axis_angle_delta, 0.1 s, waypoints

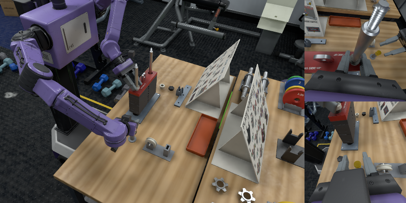R 580 -238 872, -15 81 -57, 98 18 0, 42. L 520 -89 944, 73 -13 -68, -18 -98 0, 31. Base. Camera 921 -806 1631, -29 66 -69, 90 44 5

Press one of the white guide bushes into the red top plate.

right position: 0.0 -0.1 -0.1; rotation: -0.05 0.23 -0.97 0.8
left position: 0.2 0.1 -0.3; rotation: 0.01 0.11 -0.99 3.8; gripper: 2.1
base: 0.0 0.0 -0.1
